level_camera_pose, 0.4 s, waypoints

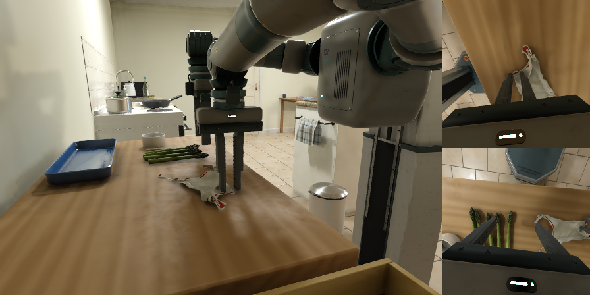R -59 158 774, -1 100 0, 24 1 -97, 110. L 15 216 535, 0 100 0, -98 0 -21, 21. Base. Camera 235, 0 24 97, 100 2 0
R485539444499600500524501403110 L504554384500600500402500479021 B500500500

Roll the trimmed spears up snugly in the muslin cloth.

R486539449499600500530501405110 L504554384500600500402500478021
